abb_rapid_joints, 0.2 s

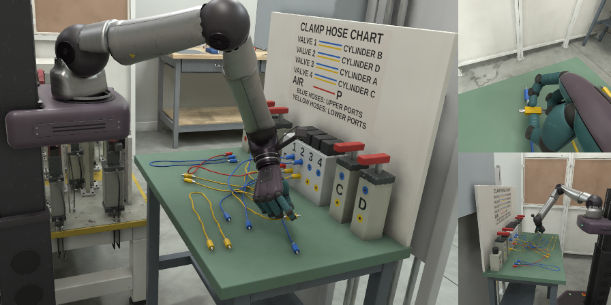R joints 53 76 41 97 73 -79 19, 457 -313 910, 35 -38 -85, -76 -64 -3, 1, tips 16 34 106, 27 56 108, 6 44 63, -10 42 57, -21 41 51. Torso joints 845. Base. Camera -162 -1027 1393, 49 81 -33, 86 -50 7
MoveAbsJ [52.8,75.7,41.0,96.9,73.2,-78.8,18.9], vmax, fine, tool0;
g_MoveTo 1.1;
Set_thumb [16.1,34.2,106.5];
Set_index [26.8,56.3,108.1];
Set_middle [6.2,44.2,63.1];
Set_ring [-10.1,41.5,56.8];
Set_little [-21.4,40.9,51.2];
Set_torso [845.3];
Set_base [0.0,0.0,0.0];

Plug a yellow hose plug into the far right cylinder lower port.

MoveAbsJ [63.4,71.5,41.4,100.2,62.3,-56.6,5.7], vmax, fine, tool0;
g_MoveTo 0.0;
Set_thumb [21.6,53.2,93.5];
Set_index [22.4,39.1,94.6];
Set_middle [6.2,44.2,63.0];
Set_ring [-10.3,42.3,56.0];
Set_little [-21.2,41.3,50.8];
